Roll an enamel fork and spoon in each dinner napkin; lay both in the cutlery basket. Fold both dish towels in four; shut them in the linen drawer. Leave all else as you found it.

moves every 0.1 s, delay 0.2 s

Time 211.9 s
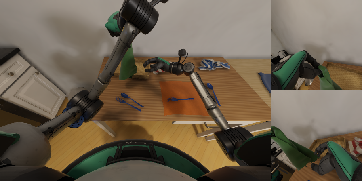C555 R518593358408536484483500599030t515524624i523570625m506570625r490540566l479539560e592594261 L491549356499586551565539435000t516463626i523452625m508453626r490457556l478458551e457581289 E500552

R490503498
R489503497
R490503498
R490504498
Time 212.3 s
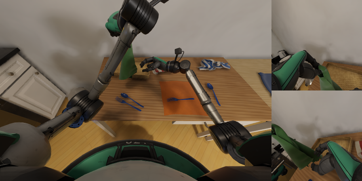C555 R514594359409536479477500597031t515524624i523570625m506570625r490540566l479539560e588593266 L491549356499586551565539435000t516463626i523452625m508453626r490457556l478458551e457581289 E500552

R491503497
R491502496
R491501497
R491501497
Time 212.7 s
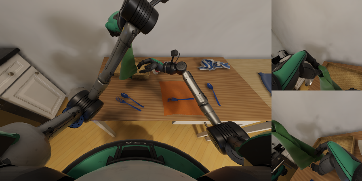C555 R510596358409536479478500597031t515524624i523570625m506570625r490540566l479539560e587594266 L491549356499586550565539435000t516463626i523452625m508453626r490457556l478458551e457581289 E500552

R491501497
R491501497
R491501498
R492501498
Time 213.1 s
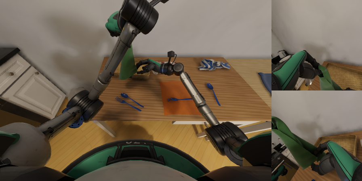C555 R506596357409536479478500597031t515524624i523570625m506570625r490540566l479539560e585595265 L491549356499586551565539435000t516463626i523452625m508453626r490457556l478458551e457581289 E500552

hold
hold
R500499500
hold
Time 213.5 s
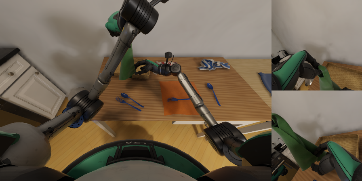C555 R504597356409536479478500597031t515524624i523570625m506570625r490540566l479539560e584596265 L491549356499586551565539435000t516463626i523452625m508453626r490457556l478458551e457581289 E500552

hold
hold
hold
hold
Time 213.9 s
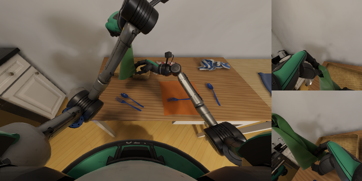C555 R504596356409536479478500597031t515524624i523570625m506570625r490540566l479539560e584596265 L491549356499586551565539435000t516463626i523452625m508453626r490457556l478458551e457581289 E500552

hold
hold
hold
hold
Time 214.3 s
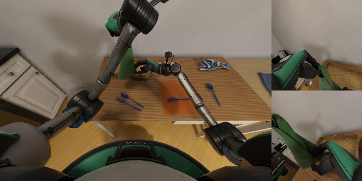C555 R504596356409536479478500597031t515524624i523570625m506570625r490540566l479539560e584596265 L491549356499586551565539435000t516463626i523452625m508453626r490457556l478458551e457581289 E500552

hold
R497500498
R495501497
R493501497
R494501497
